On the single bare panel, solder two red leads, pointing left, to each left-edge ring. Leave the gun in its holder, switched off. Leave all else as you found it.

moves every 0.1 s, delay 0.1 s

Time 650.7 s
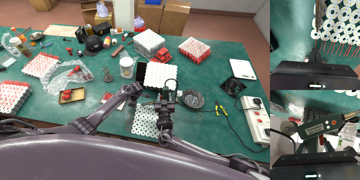C558 R548668347517522596404526511054e587616240 L494702343483599502490500401000e449619275 E512558

hold
hold
R503498499 L503499499
R506497498e506496502 L506499498
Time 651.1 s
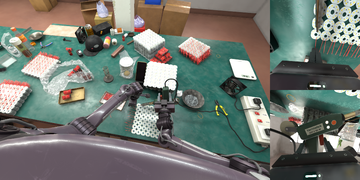C558 R548668347517522596404526511054e587616240 L494702343483599502490500401000e449619275 E512558

R507497498e507496502 L508499497
R507497498 L508499497
R508497497 L509500498
R509497496 L509501498
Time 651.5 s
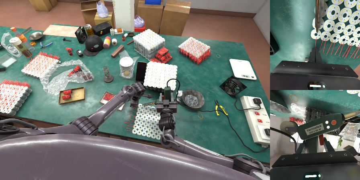C558 R551667347517522596404526511054e591614240 L498702342483599502490500401000e452619275 E512558

R509497496 L509501497
R507497497 L508501497
R504498498 L505501498
L501501499500500500514
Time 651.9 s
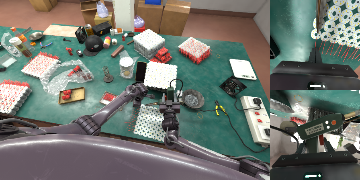C558 R555667346517522596404526511054e594613238 L502703342483599502490500401000e454618276 E512558

L499500499500500500507
hold
hold
hold
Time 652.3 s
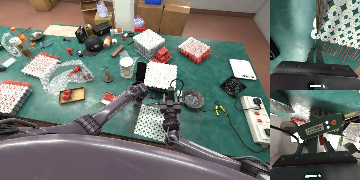C558 R555667346517522596404526511054e594613239 L502703342483599502490500401014e454618277 E512558

hold
hold
hold
L499498499
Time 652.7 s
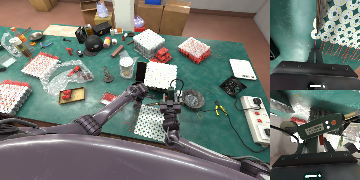C558 R555667346517522596404526511054e594613239 L502703342483599502490500401005e454618277 E512558

L499494500
L497490499500500500505
L488489493
L479490486500500499500
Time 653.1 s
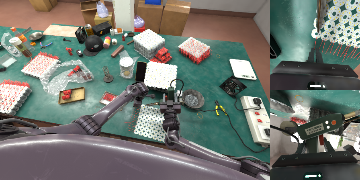C558 R555667346517522596404526511054e594613238 L501701342483599502490500401005e453618276 E512558

R499498500 L477495475500499497500
R500498502 L479500464500498495500
R501498503 L481503459499498493500
R501499502 L482504458499498493500
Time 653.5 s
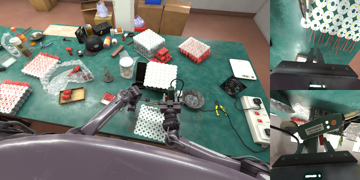C558 R556667346517522596404526511054e594613239 L493698331487599502491500400010e444623262 E512558

L482503457499498494500e480501459
L485502460499499494500
L492505475500499496500
L500508491
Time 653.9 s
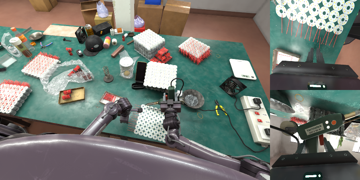C558 R556667347517522596404526511054e594613239 L485700313498600500493500400010e435623243 E512558

R500499500 L502506499
hold
L500500499
hold
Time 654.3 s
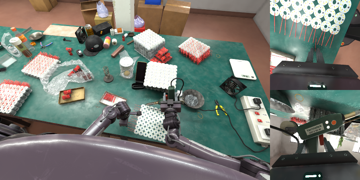C558 R556667347517522596404526511054e594613239 L486702311499600500494500400010e433623242 E512558

R499498498
hold
hold
L499503500
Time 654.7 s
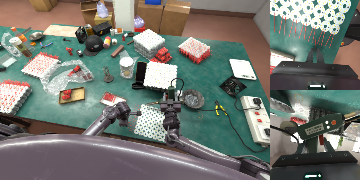C558 R556667347517522596404526511054e594613240 L486702311499600500494500400010e433623242 E512558

R498498499 L498505500
R497498499 L498505500
R497498499 L499504499
L500502499
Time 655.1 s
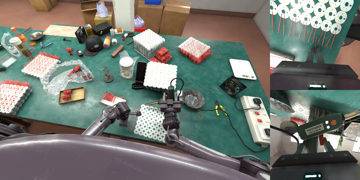C558 R555666347517522596404526511054e594613240 L485704312499600500494500400010e433623243 E512558

L500502499
R499499500
hold
hold
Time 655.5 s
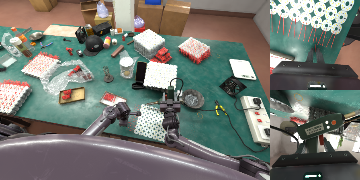C558 R555666348517522596404526511054e593613240 L485704312499600500494500400010e433623243 E512558

L500502498500500500500
hold
hold
hold
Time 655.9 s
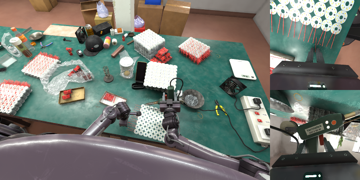C558 R555666348517522596404526511054e593613240 L485704312499600500494500400010e433623243 E512558

hold
hold
hold
hold
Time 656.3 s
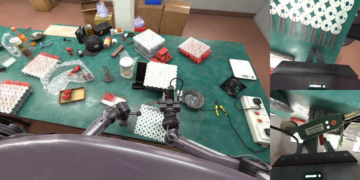C558 R555666348517522596404526511054e593613240 L485704312499600500494500400010e433623243 E512558

hold
hold
hold
hold
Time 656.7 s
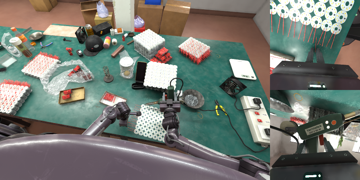C558 R555666348517522596404526511054e593613240 L485704312499600500494500400010e433623243 E512558

hold
hold
hold
hold
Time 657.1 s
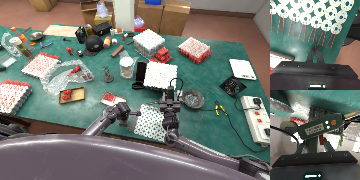C558 R555666348517522596404526511054e593613240 L485704312499600500494500400010e433623243 E512558

hold
hold
hold
hold
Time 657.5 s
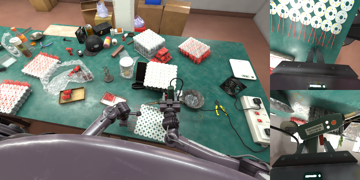C558 R555666348517522596404526511054e593613240 L485704312499600500494500400010e433623243 E512558

hold
hold
hold
hold
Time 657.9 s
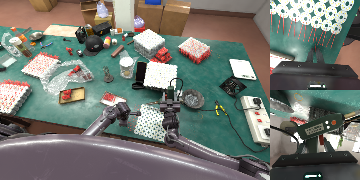C558 R555666348517522596404526511054e593613240 L485704312499600500494500400010e433623243 E512558

hold
L500502498500500500490
hold
hold
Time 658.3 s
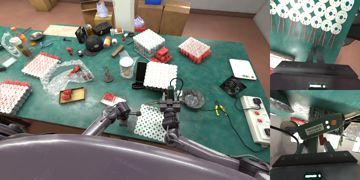C558 R555666348517522596404526511054e593613240 L485704312499600500494500400010e433623243 E512558

hold
L500502500
hold
hold
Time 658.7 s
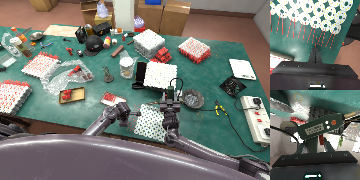C558 R555666348517522596404526511054e593613240 L485704312499600500494500400000e433623243 E512558

R499500498 L500498500
R498501497500501500500 L500493501
R498501496500502500500 L504486507
R498501496501503499500 L508482514
